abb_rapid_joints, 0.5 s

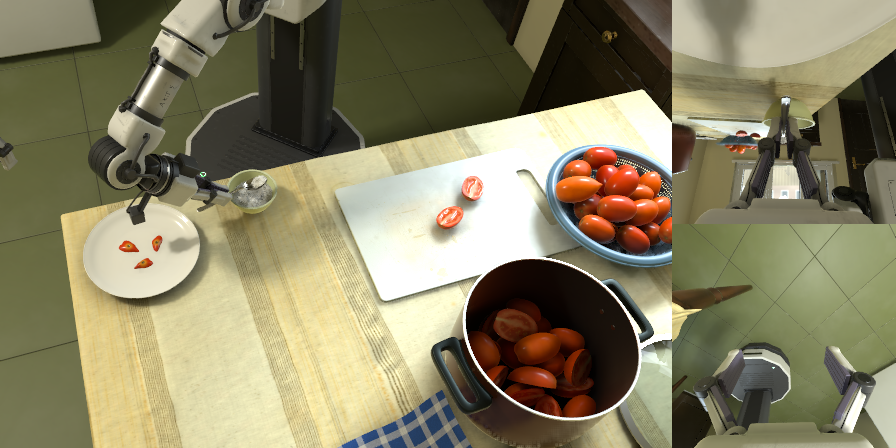R joints 116 0 68 0 -48 0, 679 -249 26, 0 0 -100, 0 -100 0, 96. L joints 109 -15 54 -14 -94 -23, 574 198 64, -55 45 -71, -63 -77 0, 6. Torso joints 543. Camera 1168 637 1001, -55 -20 -81, -43 90 7
T_ROB_R: MoveAbsJ [116.1,0.0,67.7,0.0,-48.3,0.0], vmax, fine, tool0;
T_ROB_R: g_MoveTo 96.0;
T_ROB_L: MoveAbsJ [108.7,-14.6,54.5,-14.1,-94.5,-22.9], vmax, fine, tool0;
T_ROB_L: g_MoveTo 5.9;
Set_torso [542.7];

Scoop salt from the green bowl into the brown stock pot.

T_ROB_L: MoveAbsJ [116.0,-8.8,62.3,-23.4,-90.1,-32.2], vmax, fine, tool0;
T_ROB_L: g_MoveTo 0.0;
